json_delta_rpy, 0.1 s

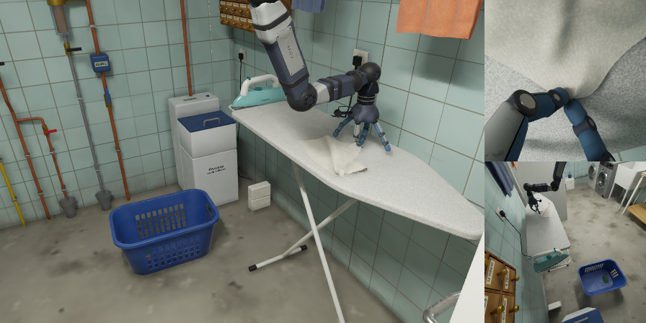R 395 -87 910, 1 0 -100, 98 18 1, 0, tips 0 -6 147, 99 0 140, 0 9 147, -101 0 140. Base. Camera -662 -754 1466, 54 70 -47, 79 -62 -2

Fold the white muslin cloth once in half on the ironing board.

{"arm": {"position": {"x": -4.6, "y": 4.5, "z": 7.7}, "rotation": {"roll": -0.4, "pitch": -1.7, "yaw": 3.6}, "ring": {"ring_x": -1.7, "ring_y": 0.0, "ring_z": -0.7}}}
